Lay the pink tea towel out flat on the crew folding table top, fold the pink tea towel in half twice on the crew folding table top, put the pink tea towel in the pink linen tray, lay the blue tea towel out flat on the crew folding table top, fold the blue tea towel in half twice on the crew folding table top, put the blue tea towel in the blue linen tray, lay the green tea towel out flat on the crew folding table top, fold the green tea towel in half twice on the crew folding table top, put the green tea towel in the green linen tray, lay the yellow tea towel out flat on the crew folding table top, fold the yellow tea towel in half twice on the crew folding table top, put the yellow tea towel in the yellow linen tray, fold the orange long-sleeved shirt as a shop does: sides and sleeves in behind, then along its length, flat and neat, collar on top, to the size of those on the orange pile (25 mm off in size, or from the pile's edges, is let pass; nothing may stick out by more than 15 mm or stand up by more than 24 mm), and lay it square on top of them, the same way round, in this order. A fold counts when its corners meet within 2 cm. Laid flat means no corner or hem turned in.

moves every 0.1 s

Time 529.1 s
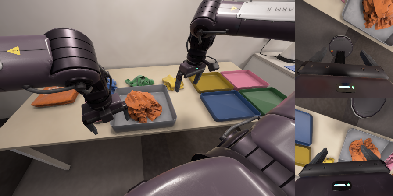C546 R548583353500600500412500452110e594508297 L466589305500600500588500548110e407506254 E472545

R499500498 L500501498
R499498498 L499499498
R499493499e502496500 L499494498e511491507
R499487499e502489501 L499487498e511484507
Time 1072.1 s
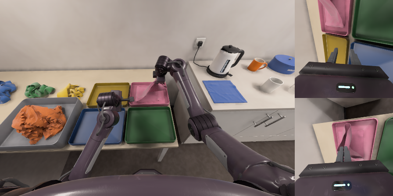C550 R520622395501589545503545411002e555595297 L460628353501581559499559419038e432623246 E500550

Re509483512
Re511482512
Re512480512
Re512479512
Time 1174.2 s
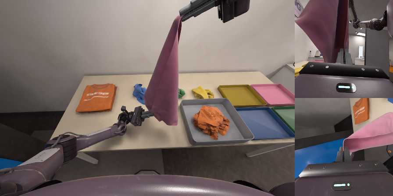C550 R521516336414550512550587493002e619520266 L509622329584448486484500401003e418608278 E500550

hold
L499500499
L499500499500500500495
hold
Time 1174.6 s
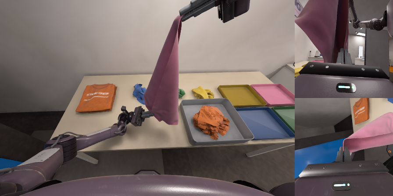C550 R521516336414550512550587493002e619520266 L509622329584448486484500401002e418608278 E500550

hold
hold
hold
R501503496499501500500 L496501496501500501500
R504506493497502500500 L490500493501500503500
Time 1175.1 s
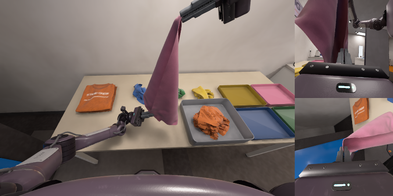C550 R522517335414550512549586492002e619520266 L508622328585449486484500401002e417607278 E500550

R510510488493504499500e505502491 L481500489501499507500
R514513484489507499500 L474501484501499511500
R516515481488508499500 L469500482501498513500
R518517480487508498500 L466500481501498513500e457453504
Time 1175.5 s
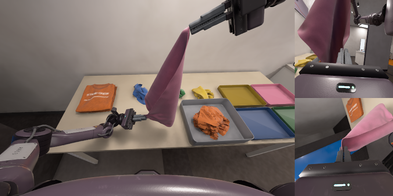C550 R527522330416552512549584476002e623525260 L499622323592462488486499401002e400594280 E500550

R519518480487507498500 L466500481501498513500e463452500
R519518481487507499500 L467500481501499513500
R520519482486508499500 L468498480501499514500
R520520481486508498500 L469496480501499514500e467452478
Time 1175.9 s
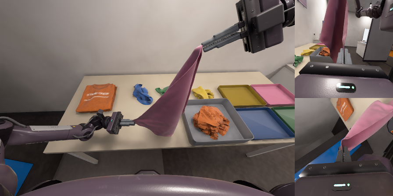C550 R537531322418557511545574451002e627531253 L482621314598484491490497400002e385573277 E500550

R518524480486508498500 L469492480501499514500e468455467
R516529479486508498500 L470489479501499514500e470459456
R515533478486509499500 L471484480501498515500e474466444
R516536478485509499500 L472481480501499515500e480477436
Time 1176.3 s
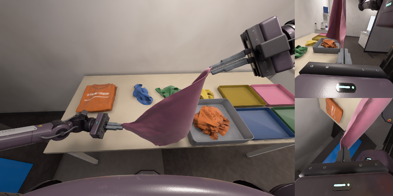C550 R545544313421560509538561431002e631540246 L470615305600506495495497400002e372555259 E500550

R517538478485509498500 L473480479501499515500e487491433
R516537479485508498500 L472479480501499515500e495497436
R515538480486508498500 L471479481501499515500e501500443
R513537480486509498500 L471480482501499515500
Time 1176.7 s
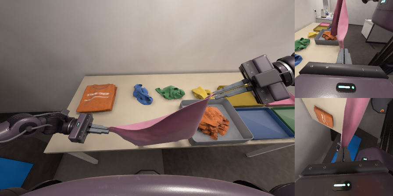C550 R552561305423564506529543415002e632551239 L458606297596528498498498400002e369554230 E500550

R510534479486508499500 L475483483500499514500
R507531480487508499500 L480484483500499513500
R505531481487508498500 L484485484500499513500
R503531481487507498500e497507482 L485486484501499513500
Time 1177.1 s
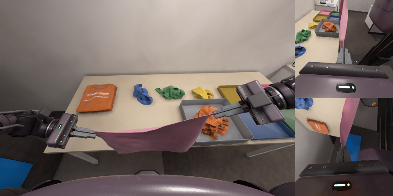C550 R555574296425566502518525405002e631560231 L450599290589546500501498400002e373555215 E500550

R503530481488507499500e497502479 L485487484501499513500e507502480
R502529481488507499500e496500479 L486486484500498513500
R502526482489507499500e497496480 L486486485500498513500
R501525484489507499500e496494482 L487488487500499511500e504497490
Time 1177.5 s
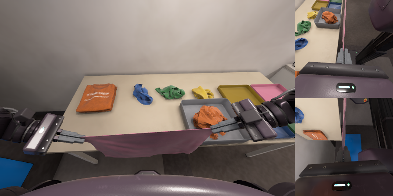C550 R555584290425566499510509401002e629559221 L444593284579561503504500400002e376557206 E500550

R501519489492505499500e497494487 L490491491500499508500e503492493
R501512493495503499500e498496493 L493494494500499505500e502493496
R502505497
R502504499
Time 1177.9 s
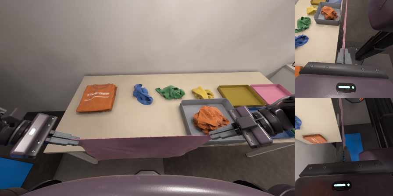C550 R555590286425567497505500400002e628558217 L442590281574567504504500400002e377555204 E500550

hold
hold
hold
hold
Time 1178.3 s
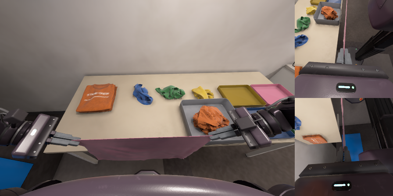C550 R555590286425567497504500400002e628558216 L442591281574567503504500400002e377554204 E500550

hold
hold
hold
hold
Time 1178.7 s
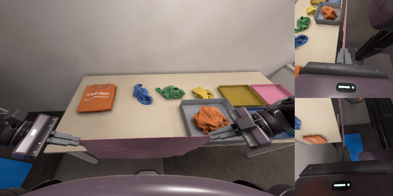C550 R555590286426567497504500400002e628558216 L442591281574567503504500400002e377554204 E500550

hold
hold
hold
hold
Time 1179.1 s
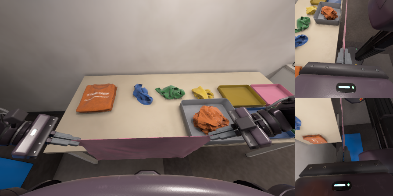C550 R555590286426567497504500400002e628558216 L442591281574567503504500400002e377554204 E500550

hold
hold
hold
hold
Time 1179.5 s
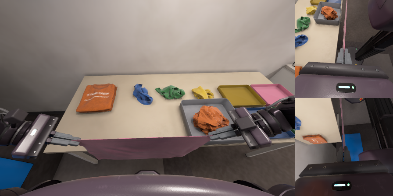C550 R555590286426567497504500400002e628558216 L442591281574567503504500400002e377554204 E500550

hold
hold
hold
hold
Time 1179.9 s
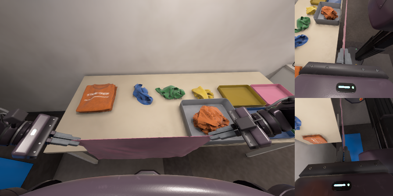C550 R555590286426567497504500400002e628558216 L442591281574567503504500400002e377554204 E500550

hold
hold
B503500501
B513499505
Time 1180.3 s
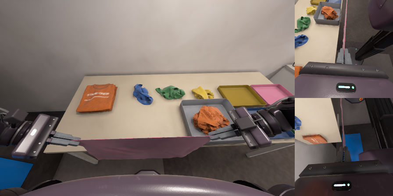C550 R555590286425567497504500400002e628558216 L442590281574567504504500400002e377554204 E500550

B526498510
B535497513
B535497512
B526498509
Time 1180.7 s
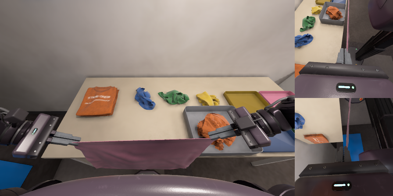C550 R555591286425567496504499400002e628558213 L442591281574567503504500400002e377554201 E500550

hold
hold
hold
hold
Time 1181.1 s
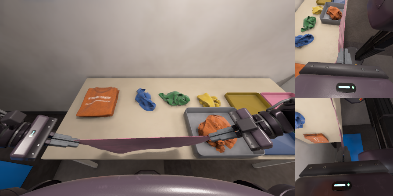C550 R555590286426567497504501400002e628558217 L442590281574567504504501400002e378555204 E500550

hold
hold
hold
hold
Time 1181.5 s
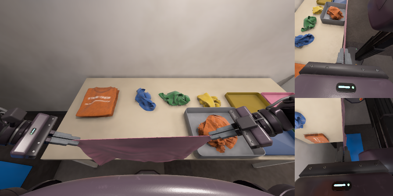C550 R555590286426567496505500400002e628558215 L442590281574567503504500400002e377554203 E500550

hold
hold
R500501498500500500500 L500501498500500500500
hold
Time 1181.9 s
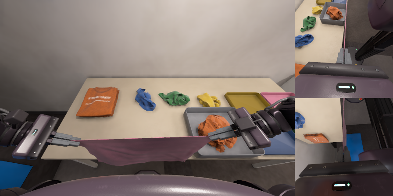C550 R555591286425566497504500400002e628558217 L443591281574567503504500400002e377555204 E500550

hold
hold
R501503500
hold
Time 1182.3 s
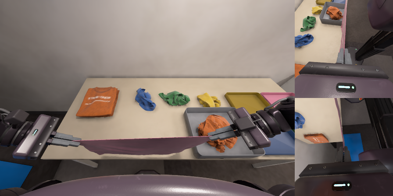C550 R555591286425566496504499400002e628558216 L443591281574567503504500400002e377554204 E500550

hold
hold
L498500501
hold
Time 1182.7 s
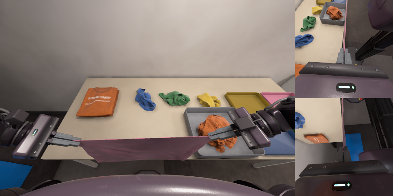C550 R555591286425566496504499400002e628558216 L443591281574567503504500400002e377554204 E500550

hold
hold
hold
hold
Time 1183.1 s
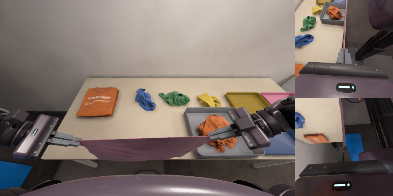C550 R555591286425566496504499400002e628558216 L443591281574567503504500400002e377554204 E500550

hold
hold
hold
hold
